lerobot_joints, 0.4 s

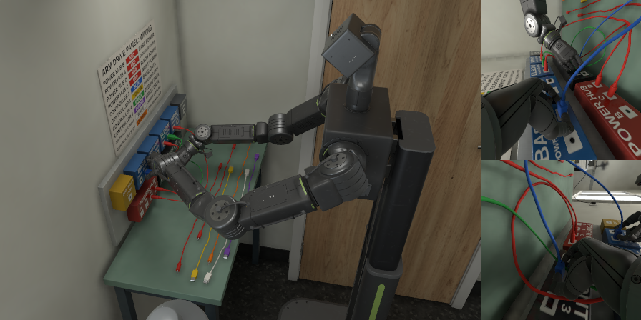R joints 40 18 -24 50 79 -46 -125, 693 -178 925, 75 2 -66, -2 100 1, 9, tips 15 24 91, 15 55 92, 6 37 61, -8 34 54, -18 33 48. L joints 61 16 -66 66 63 -32 -66, 695 -18 1047, 76 -2 -66, 2 100 -1, 11, tips 16 -22 91, 16 -53 91, 6 -38 53, -9 -36 47, -18 -35 43. Torso joints 855. Base. Camera 140 1056 1975, 17 -78 -60, -98 -21 0
{"right_j1.pos": 39.7, "right_j2.pos": 17.8, "right_j3.pos": -24.0, "right_j4.pos": 50.4, "right_j5.pos": 78.5, "right_j6.pos": -45.7, "right_j7.pos": -125.5, "right_grip.pos": 12, "right_thumb_x.pos": 14.5, "right_thumb_y.pos": 23.9, "right_thumb_z.pos": 90.7, "right_index_x.pos": 14.5, "right_index_y.pos": 54.6, "right_index_z.pos": 91.6, "right_middle_x.pos": 5.5, "right_middle_y.pos": 37.2, "right_middle_z.pos": 60.9, "right_ring_x.pos": -8.2, "right_ring_y.pos": 33.8, "right_ring_z.pos": 53.9, "right_little_x.pos": -17.9, "right_little_y.pos": 33.4, "right_little_z.pos": 47.9, "left_j1.pos": 61.4, "left_j2.pos": 15.9, "left_j3.pos": -66.4, "left_j4.pos": 66.1, "left_j5.pos": 62.8, "left_j6.pos": -32.3, "left_j7.pos": -66.4, "left_grip.pos": 13, "left_thumb_x.pos": 16.4, "left_thumb_y.pos": -22.2, "left_thumb_z.pos": 90.5, "left_index_x.pos": 15.6, "left_index_y.pos": -52.8, "left_index_z.pos": 91.4, "left_middle_x.pos": 5.7, "left_middle_y.pos": -37.9, "left_middle_z.pos": 52.6, "left_ring_x.pos": -8.7, "left_ring_y.pos": -35.8, "left_ring_z.pos": 47.1, "left_little_x.pos": -18.3, "left_little_y.pos": -35.0, "left_little_z.pos": 42.6, "t1.pos": 855.4, "forward.pos": 0.0, "left.pos": 0.0, "turn_left.pos": 0.0}

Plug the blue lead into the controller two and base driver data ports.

{"right_j1.pos": 35.3, "right_j2.pos": 22.3, "right_j3.pos": -25.4, "right_j4.pos": 64.0, "right_j5.pos": 73.4, "right_j6.pos": -46.4, "right_j7.pos": -113.4, "right_grip.pos": 12, "right_thumb_x.pos": 13.8, "right_thumb_y.pos": 23.5, "right_thumb_z.pos": 90.9, "right_index_x.pos": 14.0, "right_index_y.pos": 55.4, "right_index_z.pos": 91.8, "right_middle_x.pos": 5.5, "right_middle_y.pos": 36.4, "right_middle_z.pos": 62.0, "right_ring_x.pos": -8.3, "right_ring_y.pos": 34.0, "right_ring_z.pos": 54.4, "right_little_x.pos": -17.1, "right_little_y.pos": 33.2, "right_little_z.pos": 48.7, "left_j1.pos": 61.2, "left_j2.pos": 18.6, "left_j3.pos": -65.9, "left_j4.pos": 73.2, "left_j5.pos": 58.1, "left_j6.pos": -35.2, "left_j7.pos": -59.9, "left_grip.pos": 14, "left_thumb_x.pos": 16.4, "left_thumb_y.pos": -22.0, "left_thumb_z.pos": 90.5, "left_index_x.pos": 15.5, "left_index_y.pos": -53.5, "left_index_z.pos": 91.4, "left_middle_x.pos": 5.7, "left_middle_y.pos": -37.9, "left_middle_z.pos": 52.5, "left_ring_x.pos": -8.9, "left_ring_y.pos": -35.9, "left_ring_z.pos": 46.9, "left_little_x.pos": -18.0, "left_little_y.pos": -35.0, "left_little_z.pos": 42.5, "t1.pos": 855.5, "forward.pos": -0.1, "left.pos": 0.0, "turn_left.pos": 0.0}
